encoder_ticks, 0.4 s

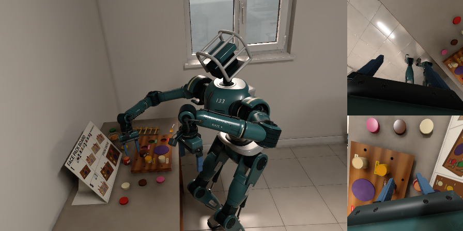R joints 69 47 -69 82 -93 85 -52, 528 -248 103, 2 24 -97, 100 -10 -1, 58. L joints 116 52 -93 88 106 -108 39, 468 297 352, 0 0 -100, 0 -100 0, 110. Torso joints 374. Base. Camera 910 1017 1017, -42 -78 -47, -85 51 -9
2833,2582,1258,2986,985,3009,1455,58,3373,2639,990,3053,3256,818,2487,110,374,0,0,2048

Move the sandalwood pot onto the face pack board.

2832,2585,1259,2989,986,3009,1455,58,3374,2638,991,3056,3257,817,2490,110,374,22,23,2050
